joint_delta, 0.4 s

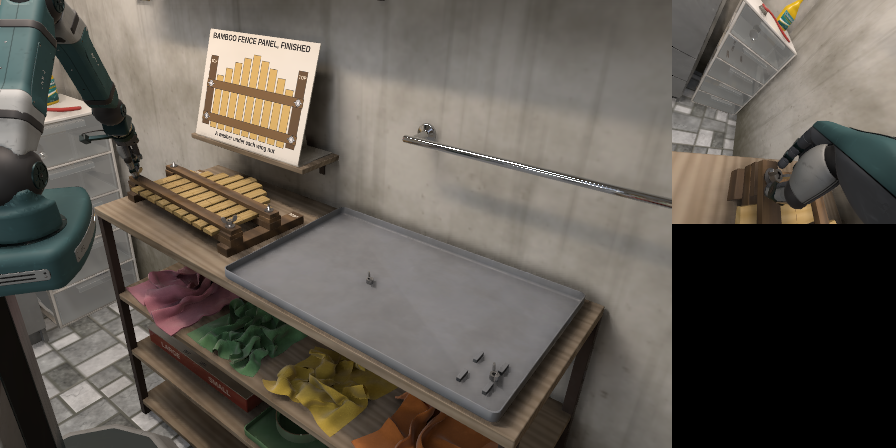R joints -76 33 112 -3 -13, 194 548 87, 14 -1 -99, 7 100 0, 14, tips 15 27 125, 15 67 126, 6 44 73. Torso joints 618. Base. Camera 399 -974 650, 22 86 -46, 97 -25 0

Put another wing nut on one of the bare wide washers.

R500471512517500499t500499500i500500500m500499501
